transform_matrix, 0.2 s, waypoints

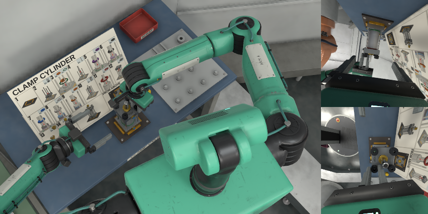R 461 -15 152, 0 0 -100, 93 38 0, 20. L 463 135 138, 26 -94 -21, 96 26 0, 110. Base. Camera -90 230 1436, 36 -22 -91, -46 -89 4
right matrix: -0.379 0.925 0.000 0.461 0.925 0.379 0.005 -0.015 0.004 0.002 -1.000 0.152; gripper: 0.020
left matrix: -0.054 0.965 0.257 0.463 0.198 0.263 -0.944 0.135 -0.979 0.000 -0.205 0.138; gripper: 0.110
base: 0.000 0.000 0.000

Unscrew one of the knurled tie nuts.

right matrix: -0.378 0.926 0.000 0.461 0.926 0.378 0.005 -0.015 0.005 0.002 -1.000 0.152; gripper: 0.035
left matrix: -0.054 0.965 0.257 0.463 0.198 0.263 -0.944 0.134 -0.979 0.000 -0.205 0.138
